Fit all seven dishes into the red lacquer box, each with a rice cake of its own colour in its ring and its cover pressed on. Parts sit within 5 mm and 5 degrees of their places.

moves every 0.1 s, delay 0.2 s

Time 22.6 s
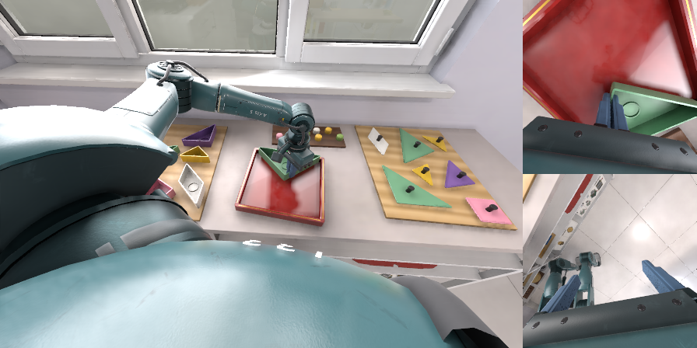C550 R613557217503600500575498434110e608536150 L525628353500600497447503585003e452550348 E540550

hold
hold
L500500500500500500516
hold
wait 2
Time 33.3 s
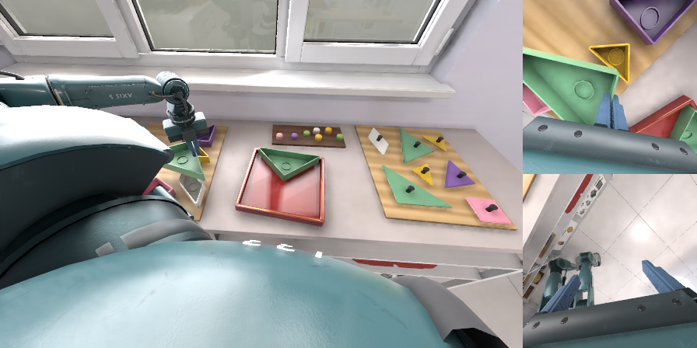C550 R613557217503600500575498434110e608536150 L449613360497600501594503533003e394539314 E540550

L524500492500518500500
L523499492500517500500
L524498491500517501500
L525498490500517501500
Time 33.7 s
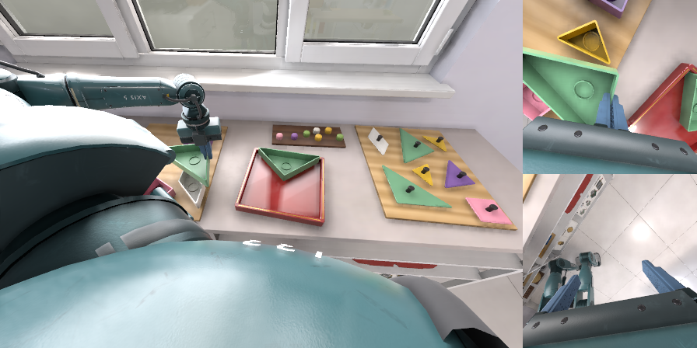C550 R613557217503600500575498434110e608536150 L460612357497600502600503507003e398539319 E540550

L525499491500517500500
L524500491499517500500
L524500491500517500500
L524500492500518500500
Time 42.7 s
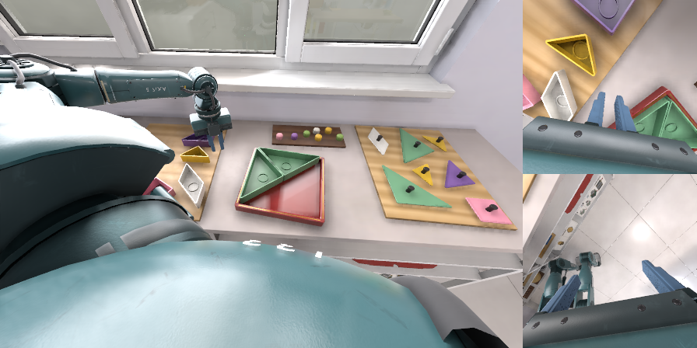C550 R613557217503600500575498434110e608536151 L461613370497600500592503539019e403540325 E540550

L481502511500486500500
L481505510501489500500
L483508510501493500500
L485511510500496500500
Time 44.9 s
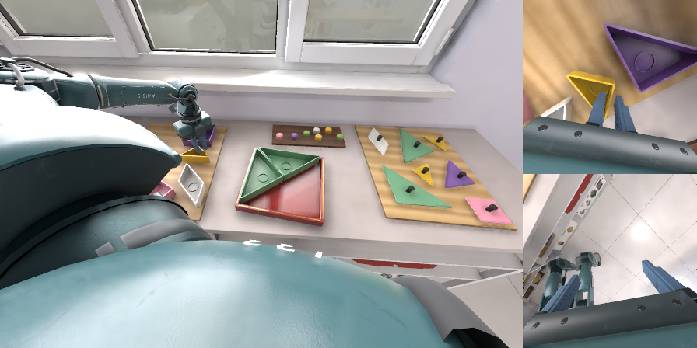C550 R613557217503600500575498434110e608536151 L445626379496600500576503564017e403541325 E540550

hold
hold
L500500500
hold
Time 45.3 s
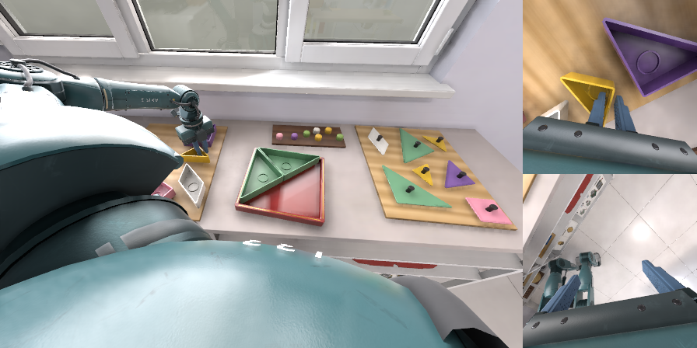C550 R613557217503600500575498434110e608536151 L445629379497600500576503564017e403542325 E540550

L500500500500500500483
hold
hold
hold
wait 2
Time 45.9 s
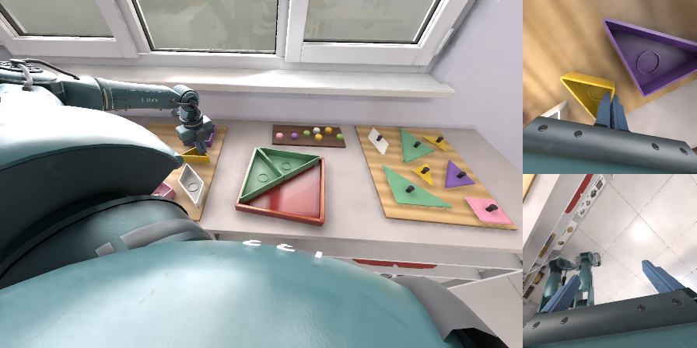C550 R613557217503600500575498434110e608536151 L445629379496600500576503564002e403542325 E540550

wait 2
L500498500
L500494500
L500489500
L500486500
L500482500
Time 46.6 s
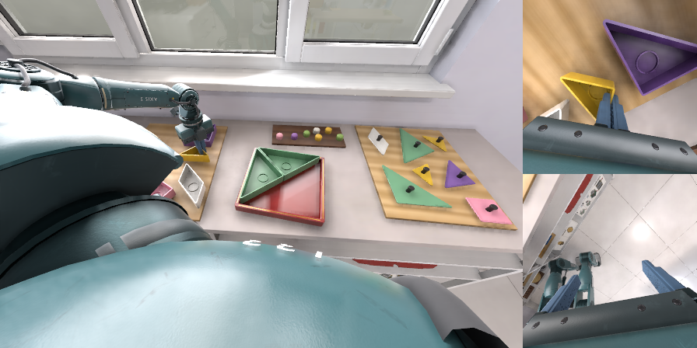C550 R613557217503600500575498434110e608536150 L445626379497600500576503564002e403541325 E540550

L501479499
L505480495
L509483490
L516487486500501500500
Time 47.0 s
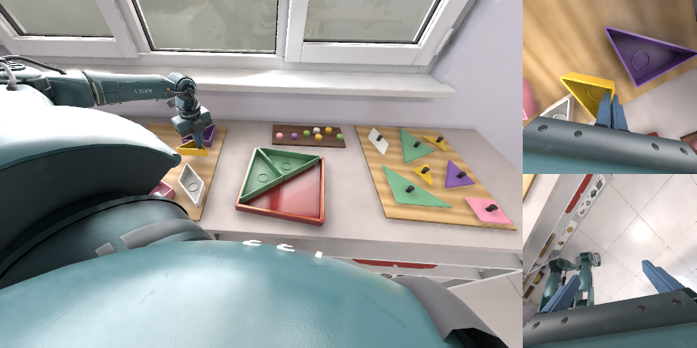C550 R613557217503600500575498434110e608536151 L446618378497600500576503565002e401540323 E540550

L523490483499502500500
L529494479499502500500
L532498476500502500500
L533501474500503500500
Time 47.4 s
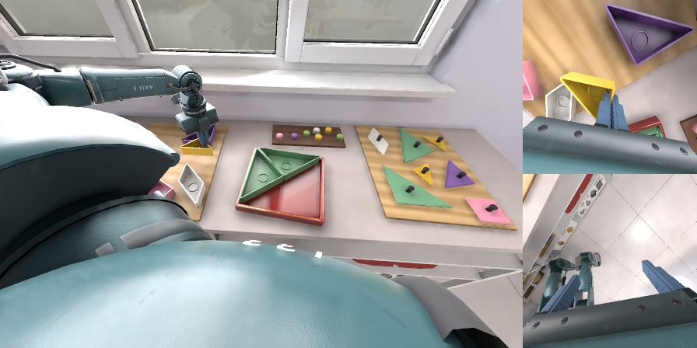C550 R613557217503600500575498434110e608536151 L455613371496600500578503563002e401540323 E540550

L532501473
L530500473500502500500
L531499473500503500500
L533500474
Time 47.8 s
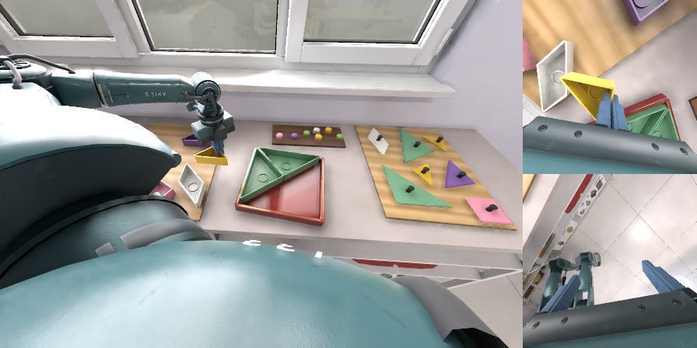C550 R613557217503600500575498434110e608536150 L469613359496600500580503560002e404541326 E540550

L535501473499502500500e519502518
Re500500500 L535501473499503500500e522500518
L534501474e524501518
L532502475500502499500e525503517
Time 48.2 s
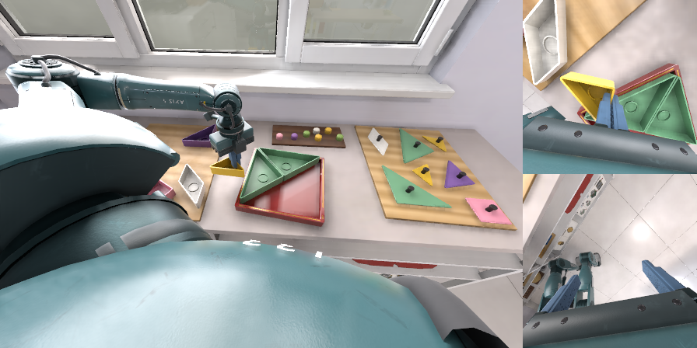C550 R613557217503600500575498434110e608535150 L485614348496600500582503557002e412542333 E540550

L530502475500502499500
L527502476500502500500
L523504478499502500500
L519506483
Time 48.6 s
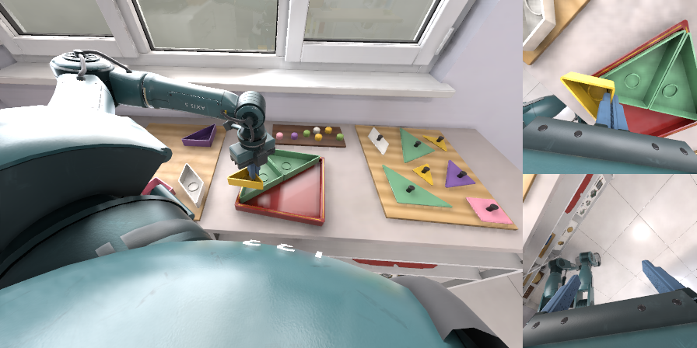C550 R613557217503600500575498434110e609536151 L496614338497600500583503555002e421543339 E540550

L515507486500501500500
L510507490
L506506494
L503504497
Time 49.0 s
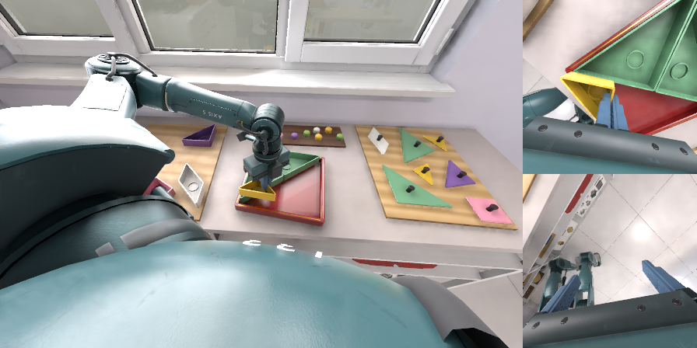C550 R613557217503600500575498434110e609536151 L504617330496600500585503553002e432545344 E540550

L502502498
L501500499
hold
hold
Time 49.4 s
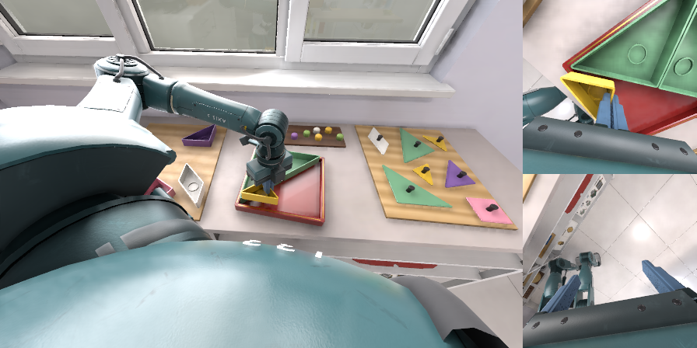C550 R613557217503600500575498434110e609536151 L505618329496600500585503553002e433546344 E540550

hold
L500501500
L500502500
L499504500
L499507500
L500509500
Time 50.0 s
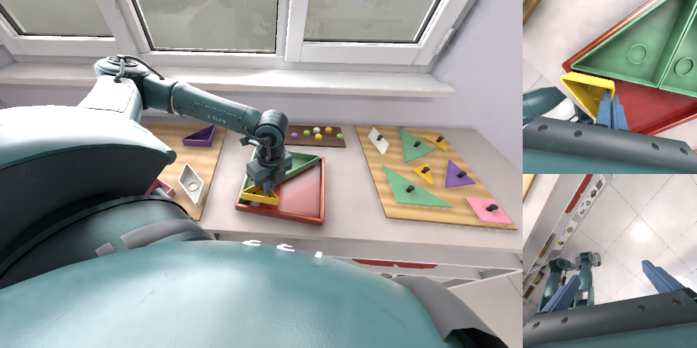C550 R613557217503600500575498434110e609536151 L505619329496600500585503553002e433546344 E540550

L501510500
L500510500
L499510500
L499509500
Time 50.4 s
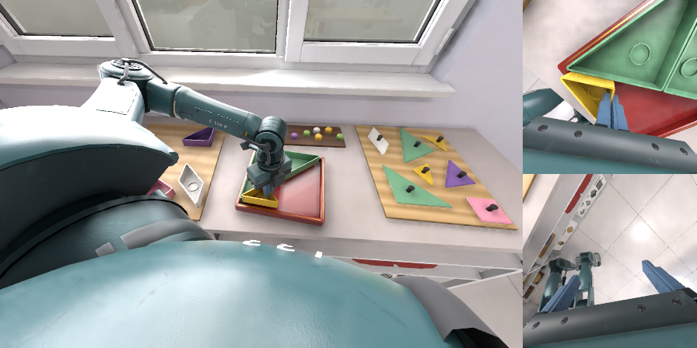C550 R613557217503600500575498434110e609536151 L505623329496600500585503553002e433548344 E540550

L499507500
L498505500
L499503500
hold
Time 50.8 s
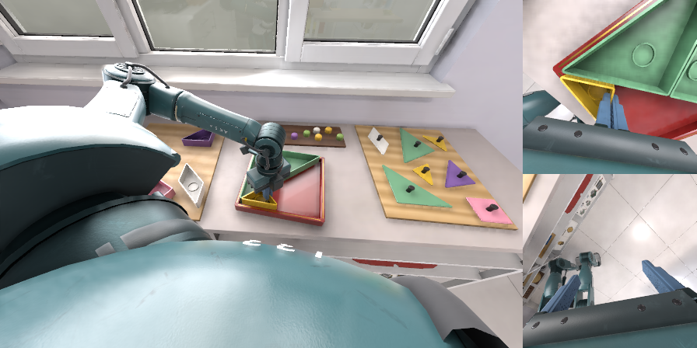C550 R613557217503600500575498434110e609536151 L505627329496600500585503553002e434549344 E540550

L500500500
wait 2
L500499499
hold
L500500499
L500502499
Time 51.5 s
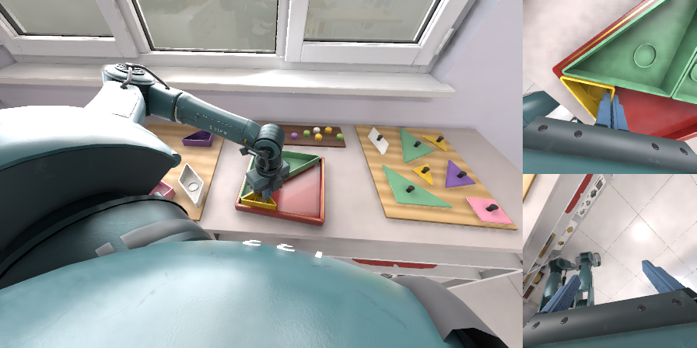C550 R613557217503600500575498434110e609536151 L505627329496600500585503553002e434549344 E540550

hold
hold
hold
hold
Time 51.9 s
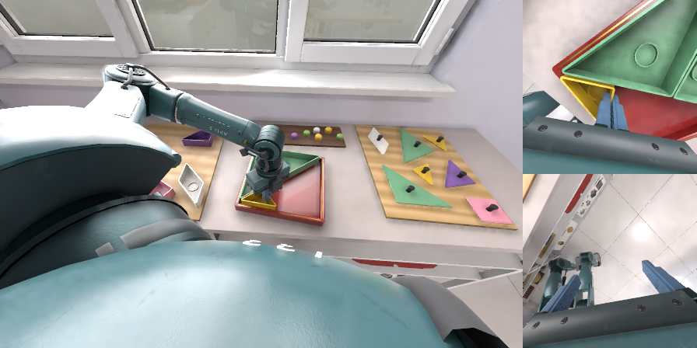C550 R613557217503600500575498434110e609536151 L505628329496600500585503553002e434550344 E540550

hold
L500500499500500500515
hold
hold
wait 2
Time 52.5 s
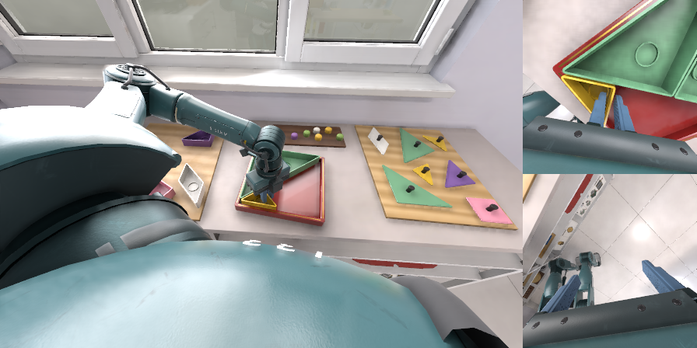C550 R613557217503600500575498434110e609536151 L505628329496600500585503553017e434550344 E540550

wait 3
L500498500
L500495501
L500490501
L500487501
L498484500500498500500
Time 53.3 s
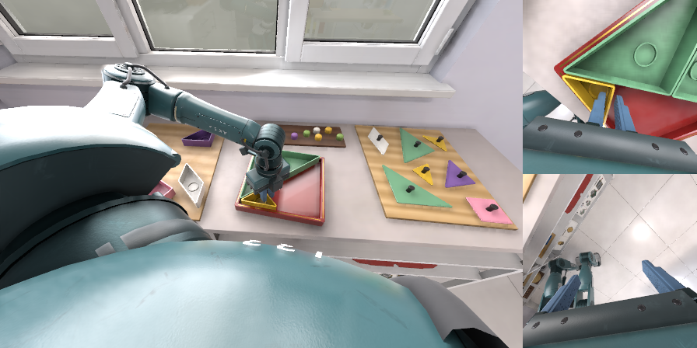C550 R613557217503600500575498434110e609536151 L505625329496600500585503553017e433549344 E540550

L495483500500496500500
L491485500500493500500
L487489499500490500500
L482493499500487500500
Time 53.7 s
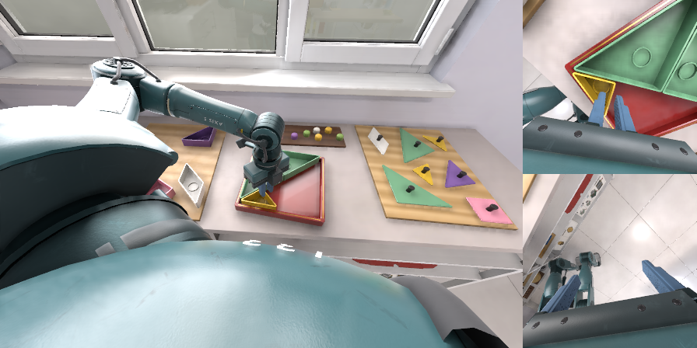C550 R613557217503600500575498434110e609536151 L502618329497600500581503558017e429546343 E540550

L479496499500484500500
L478498499500483500500
L478499499499482500500
L478499499499482500500
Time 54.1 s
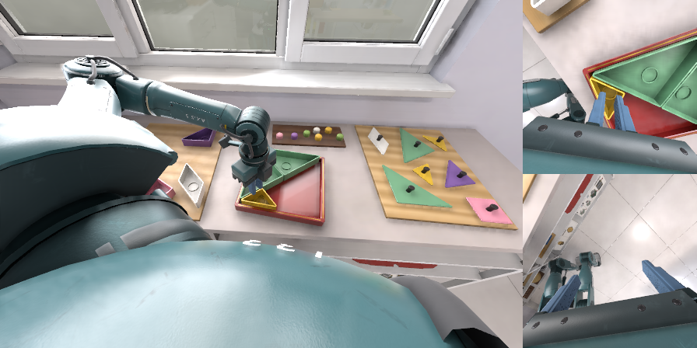C550 R613557217503600500575498434110e609536151 L494616329497600499566502575017e420545338 E540550

L477499499500483501500
L478498500500483501500
L478498499500482500504
L478498499500483500500
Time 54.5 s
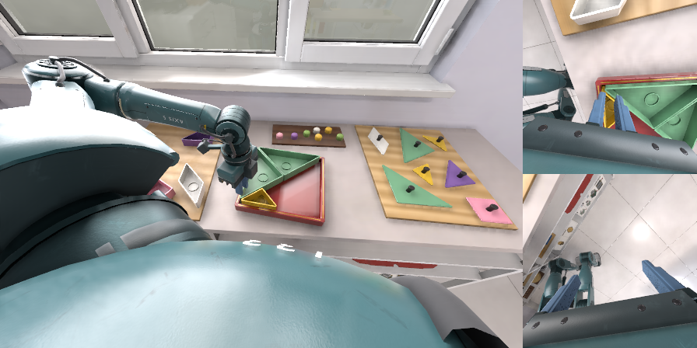C550 R613557217503600500575498434110e609536151 L484615329497600498543503590017e410543331 E540550

L478498498500483500500
L479498499500482500497
L478499499500482500500
L477499500500483500500
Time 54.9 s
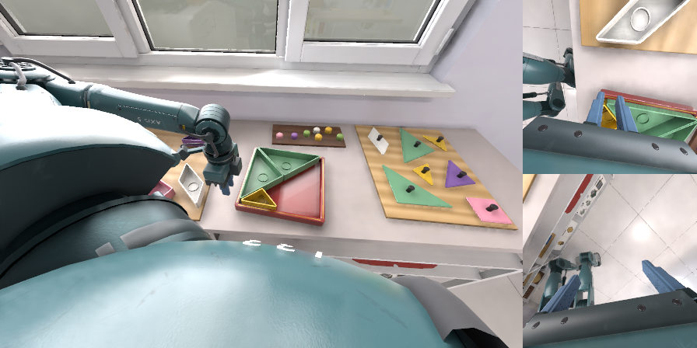C550 R613557217503600500575498434110e609536151 L475614328498600497517503598019e401540323 E540550

L478498500500483500500
L478498500500483500500e484497476
Re499497499 L477498499500482501500e484498474
L478498499500482501500
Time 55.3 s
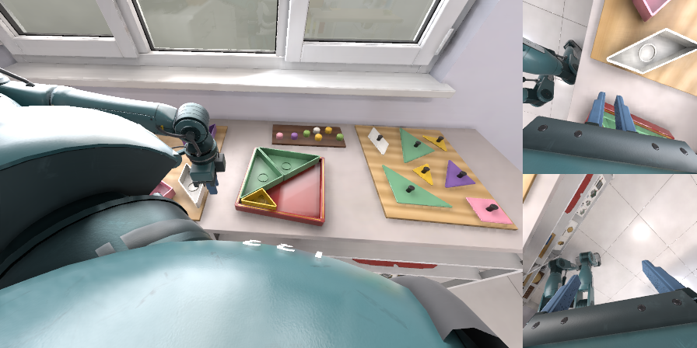C550 R613557217503600500575498434110e609536151 L466614328499600497494503600018e395538315 E540550

L478498500500483500500
L477499500500483500500
L477500500500482500505
L478500500500482500500
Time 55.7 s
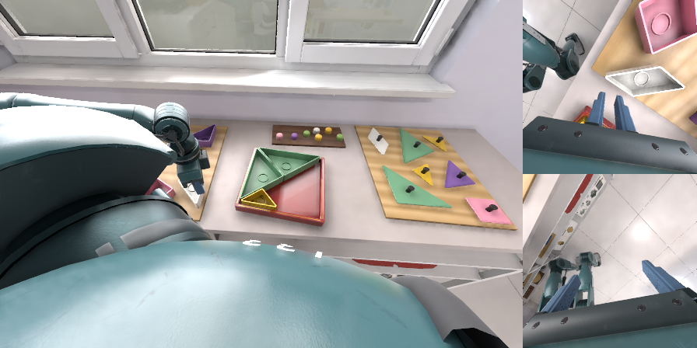C550 R613557217503600500575498434110e608536150 L456613328499600497467503594018e388537303 E540550

L479499500500483500500
L479499501500483500497
L478500501500483500500e495499477
L477500500500483500500e496500477
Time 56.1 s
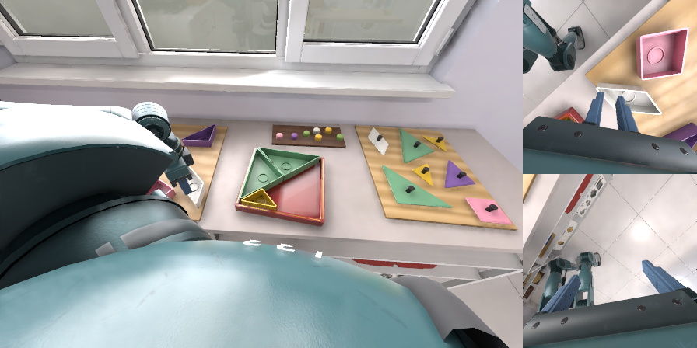C550 R613557217503600500575498434110e608536151 L445613329501600497440503580022e384534290 E540550

Re500500500 L478500500500484500500e496499478
L479503499500486500500
L480506499500488501500
L482509499500492501500
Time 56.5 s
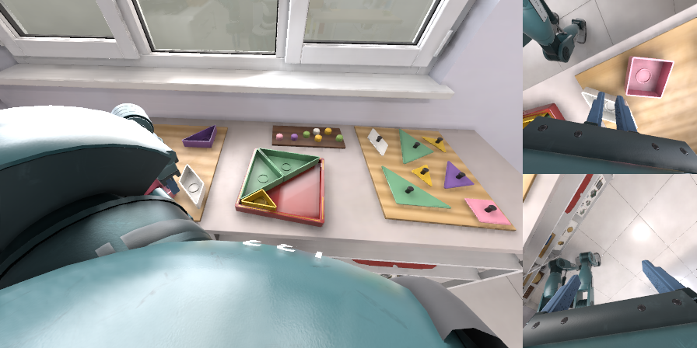C550 R613557217503600500575498434110e608536150 L435614329502600497423503564020e382533280 E540550

L484511500500496500500
L487511500500498500500
L490510500
L492507499
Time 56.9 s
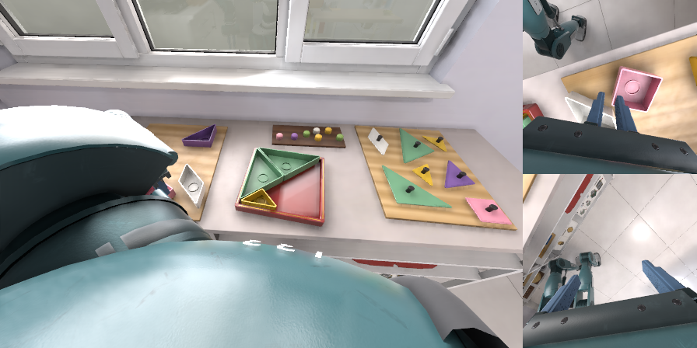C550 R613557217503600500575498434110e608536151 L428618329502600497418503557020e382532276 E540550

L495504500
L497502500
hold
hold
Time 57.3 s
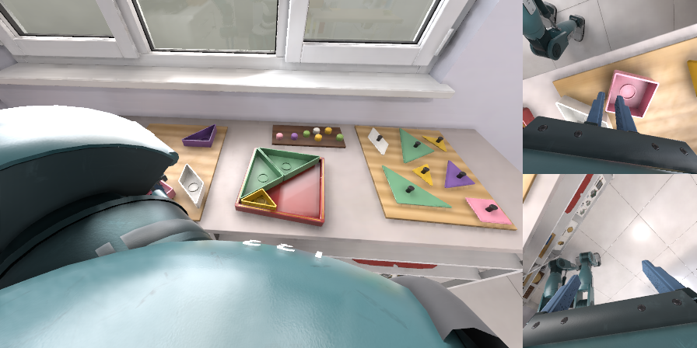C550 R613557217503600500575498434110e608536150 L426620329501600497418503557020e382532275 E540550

hold
L500502500
L499505499500500500503
L499509499e500504502
L500512498500500500495e500505503
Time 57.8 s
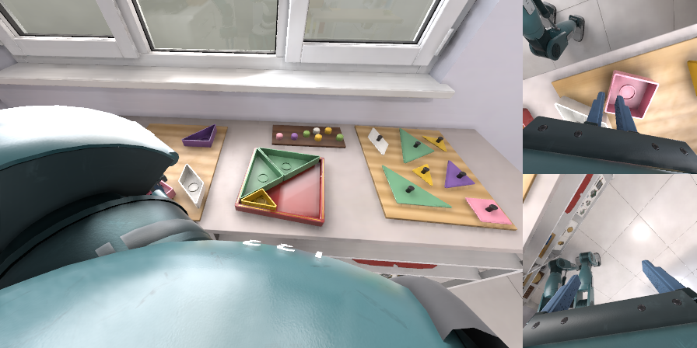C550 R613557217503600500575498434110e608536150 L426621329501600497418503557023e382532276 E540550

L500514499e500504505
Re499498499 L500513500
L500509501
L500506501
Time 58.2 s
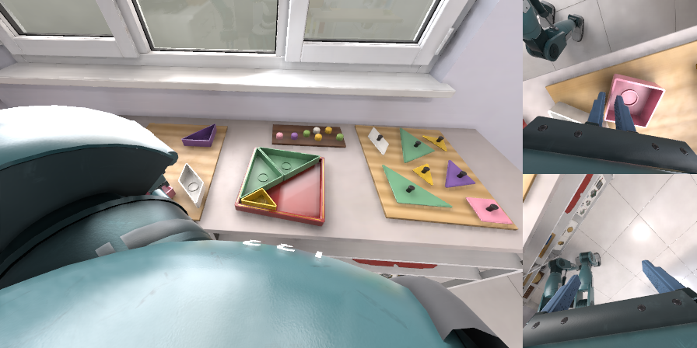C550 R613557217503600500575498434110e609536151 L426626328501600497418503557018e382533277 E540550

hold
hold
hold
L500500500500500500482
hold
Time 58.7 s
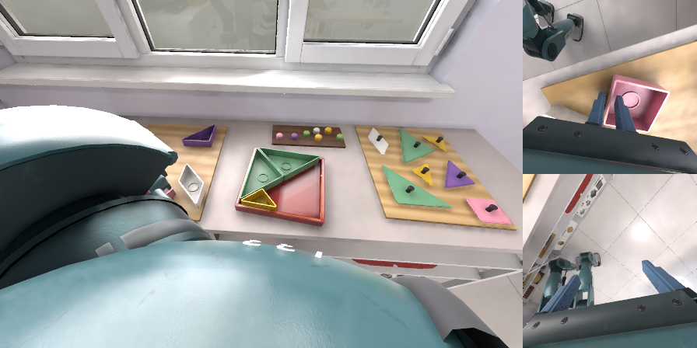C550 R613557217503600500575498434110e608536150 L426629329501600497418503557018e382534279 E540550

hold
hold
hold
hold
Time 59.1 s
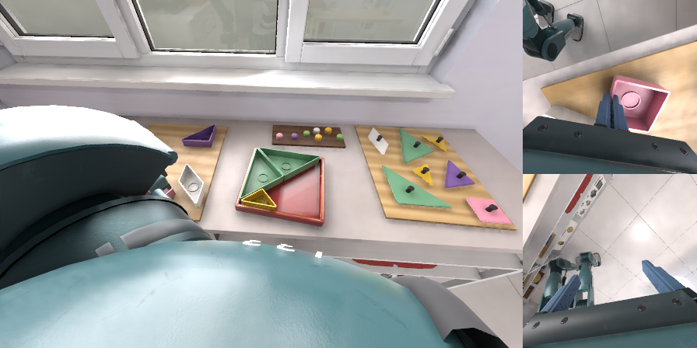C550 R613557217503600500575498434110e608536150 L426629329501600497418503557002e382534279 E540550

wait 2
L500498499
L500494499
L500489499
L500485499e500499491
Re500500500 L500481500e500499489
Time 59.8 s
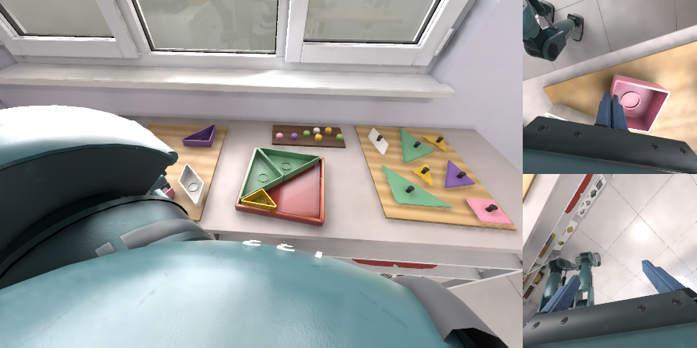C550 R613557217503600500575498434110e608536150 L426626328501600497418503557002e382533278 E540550

L502478500
L507479500500501500500
L513483500500502500500
L521489500500503500500
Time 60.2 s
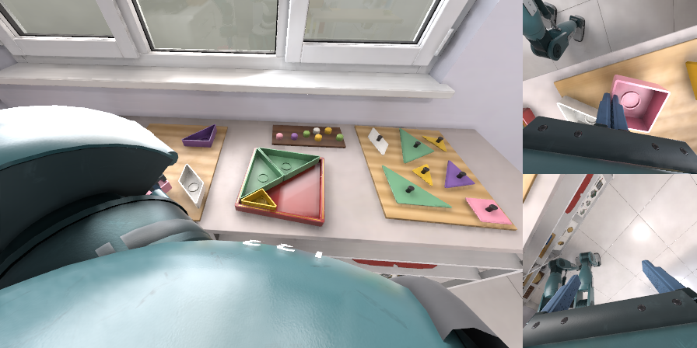C550 R613557217503600500575498434110e608536151 L427617328501600497418503557002e382532274 E540550

L529493500500504500500
L535496500500505500500e503508530
L540498499500505500500e505511537
L541499499500505500500e510510543
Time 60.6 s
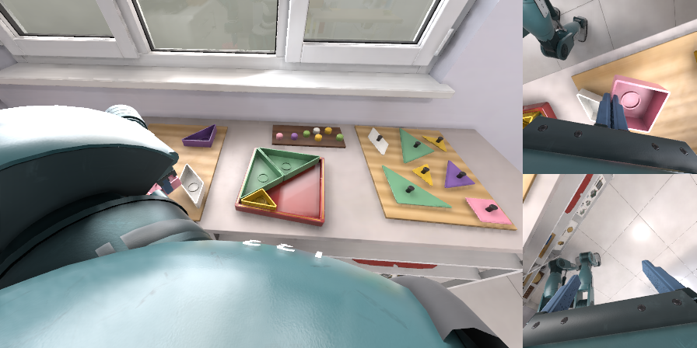C550 R613557217503600500575498434110e608536151 L439613328501600497422503562002e383533283 E540550

Re500501500 L542499499500505500500e513509547
L544499498500505500500
L544498498500505499500
L543499498500505499500
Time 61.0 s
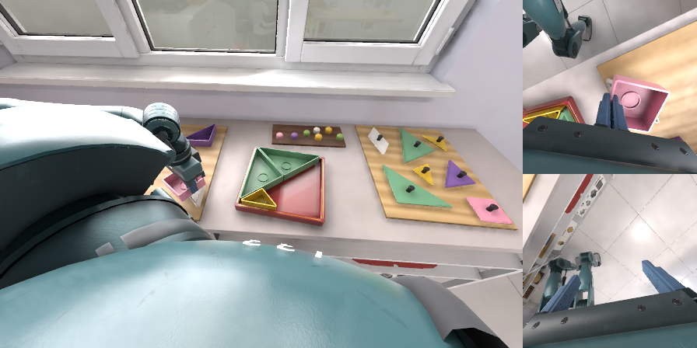C550 R613557217503600500575498434110e608536151 L458613327500600497426502568002e388537303 E540550

L543499498500505500500
L542499499500506500500
L541500499500506500500
L540501499500505500500
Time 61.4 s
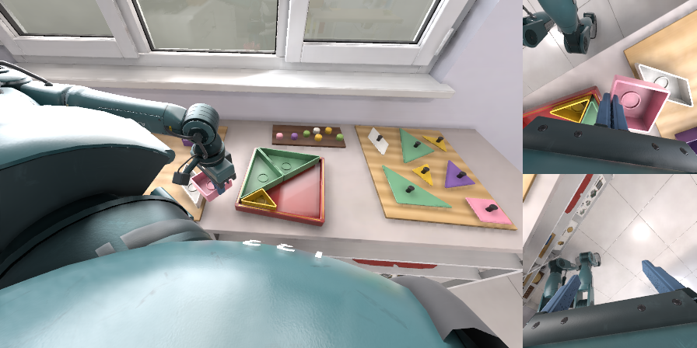C550 R613557217503600500575498434110e608536151 L477613326500600497432503574002e402541324 E540550

L541501499500505499500
L541500499500505499500
L540500498500505500500e545502525
Re500499500 L541501497500505500500
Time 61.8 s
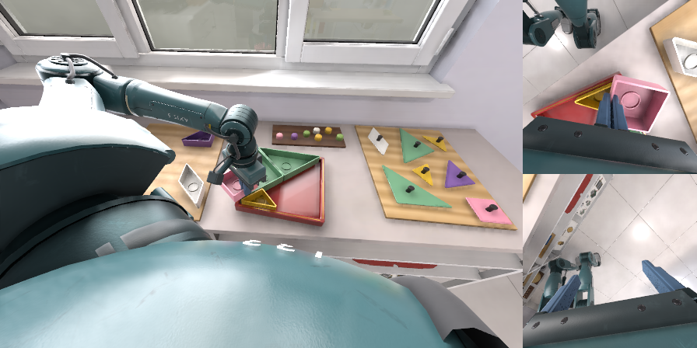C550 R613557217503600500575498434110e608536151 L495613326500600496438503579002e421544339 E540550

L542501498500505500500
L538502499500505499500
L532504500500504499500
L526505501
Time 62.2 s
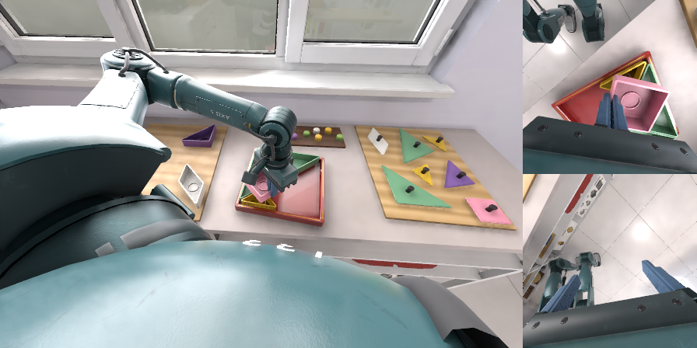C550 R613557217503600500575498434110e608536151 L511614325500600496444503583002e437544346 E540550

L520507501500501500500
L513507501
L509507501
L505505500
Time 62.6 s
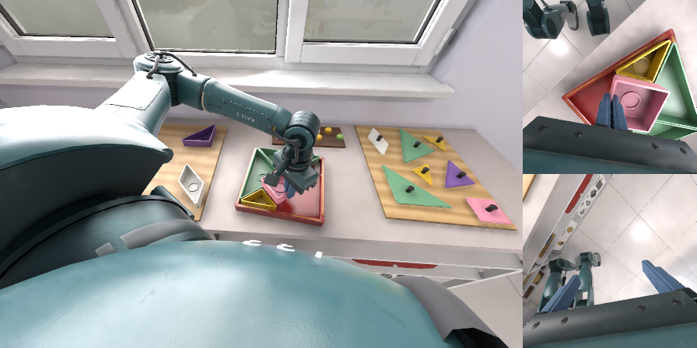C550 R613557217503600500575498434110e608536150 L521617325500600496446503584002e450546348 E540550

L502503500
hold
L500499500
hold
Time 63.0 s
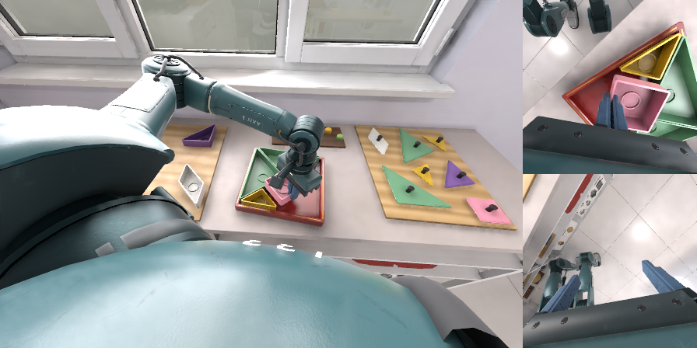C550 R613557217503600500575498434110e608536150 L523618325500600496446503584002e452547348 E540550

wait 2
L500501500
L499502500
L499504500
L499507501
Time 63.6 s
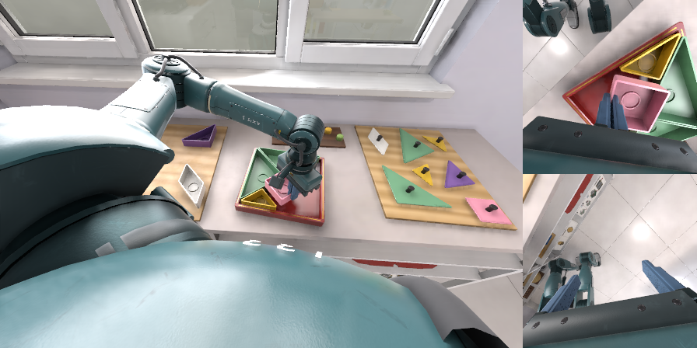C550 R613557217503600500575498434110e608536150 L523618325500600496446503584002e452547348 E540550

L500509501
L501510500
L500510499501501500500
L499510500
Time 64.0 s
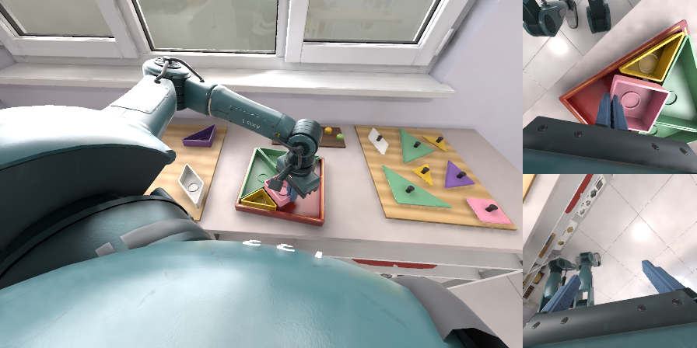C550 R613557217503600500575498434110e608536150 L523621326500600496446503584002e452548348 E540550

L498509500500500500500
L498507501
L499505500
L499503500
